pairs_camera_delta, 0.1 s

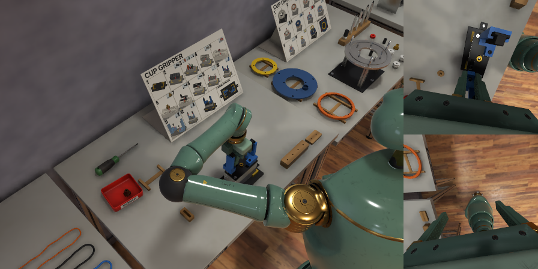R 758 -58 1293, 0 65 76, 82 43 -37, 110. L 105 85 1294, 0 64 76, 70 54 -46, 17. Base. Camera 1184, 0 -65 -76

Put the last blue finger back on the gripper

R: position x=+0 y=+0 z=+0 | L: position x=+3 y=-1 z=+3 grip=-17 | base forward=+0 left=+0 turn_left=+0.0
